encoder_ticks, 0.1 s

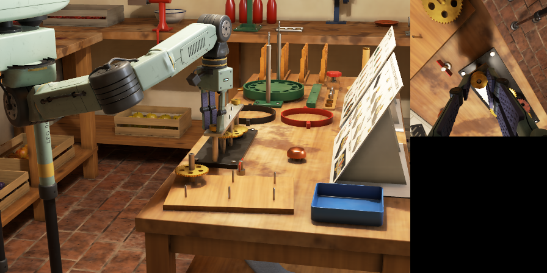R joints 17 103 -74 105 -73 102 -163, 592 283 118, 0 0 -100, -96 26 0, 27. Torso joints 589. Base. Camera 1512 -1152 603, -53 80 -29, 84 55 -1
2239,3222,1210,3241,1222,3207,194,27,589,0,0,2048

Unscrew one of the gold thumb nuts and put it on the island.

2239,3221,1209,3242,1221,3206,194,42,589,0,0,2048
